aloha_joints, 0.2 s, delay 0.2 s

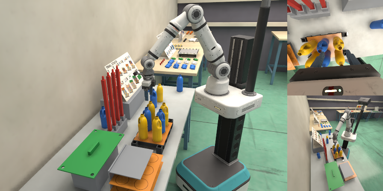R joints 19 25 115 -5 42 -143, 498 -164 268, -3 -5 -100, -79 -61 5, 71. Torso joints 549. Base. Camera 1151 886 868, -45 -78 -43, -85 52 -5
[0.331, 0.433, 2.000, -0.083, 0.726, -2.496, 0.65, 0.549, 0.000, 0.000, 0.000]

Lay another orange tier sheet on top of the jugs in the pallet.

[0.160, 0.533, 1.850, -0.302, 0.869, -1.971, 0.57, 0.549, 0.000, 0.000, 0.000]
